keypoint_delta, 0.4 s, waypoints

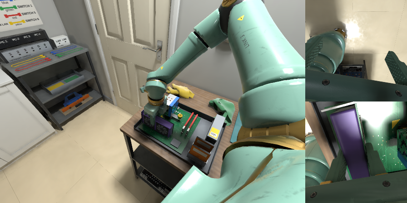R 14 480 389, 0 100 0, 57 0 82, 33. L -495 348 -307, -1 100 0, -66 0 75, 110. Base. Head -41 43. Camera 566, 0 68 73, 100 0 0

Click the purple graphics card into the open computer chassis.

R500494499502501504497501497 L500500499
